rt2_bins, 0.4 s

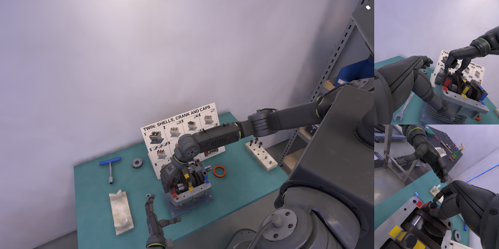R 464 131 223, 0 0 -100, 29 96 0, 9, tips 11 25 104, 16 55 105, 5 38 58, -8 35 52, -18 34 47. L 416 206 226, 13 -92 -36, -98 -7 -20, 81, tips 12 25 95, 18 -104 95, 3 -104 96, -10 -104 93, -24 -101 75. Base. Camera 138 363 976, 48 -50 -72, -75 -66 -4

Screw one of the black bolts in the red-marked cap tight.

0 128 128 128 128 128 128 255 129 136 127 129 120 127 128 128 128 128 128 128 128 128 128 128 128 128 128 128 128 0 128 128 128 128 128 128 128 128 128 128 128 128 128 128 128 128 128 128
